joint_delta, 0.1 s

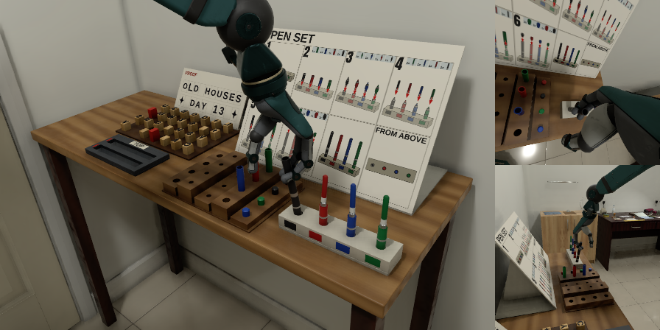R joints 20 39 85 41 1, 614 -185 923, -35 14 -93, 87 -33 -38, 40, tips 15 19 125, 24 75 126, 7 74 125. Torso joints 605. Camera 322 -692 1257, 39 78 -48, 88 -48 -7

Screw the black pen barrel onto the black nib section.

R500502502504501485t500500500i491504500m505486497
